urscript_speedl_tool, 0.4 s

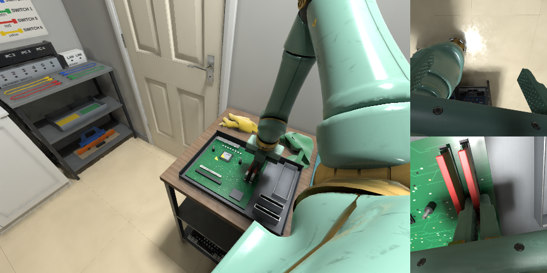R 197 520 394, 0 100 0, 84 0 -55, 6. L -487 348 -322, -1 100 0, -69 -1 73, 110. Base. Head -43 43. Camera 566, 0 68 73, 100 0 0

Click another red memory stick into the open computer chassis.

speedl(in_tool([-0.002, 0.001, -0.007, 0.00, 0.00, 0.00]), a=5) # right
rq_move(255) # right
speedl(in_tool([0.000, 0.000, 0.000, 0.00, 0.00, 0.00]), a=5) # left
rq_move(0) # left
set_base([0.000, 0.000, 0.000])
set_head([0.00, 0.00])
